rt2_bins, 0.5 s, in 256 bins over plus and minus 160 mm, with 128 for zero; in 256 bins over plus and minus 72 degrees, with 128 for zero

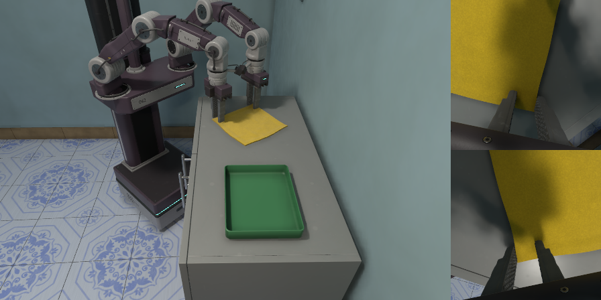R 498 3 819, 0 0 -100, 98 -18 0, 30. L 529 173 819, 0 0 -100, -98 18 0, 30. Camera 1194 -671 1421, -55 56 -62, 72 70 0

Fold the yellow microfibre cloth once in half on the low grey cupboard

0 128 128 124 128 128 128 185 128 128 124 128 128 128 186
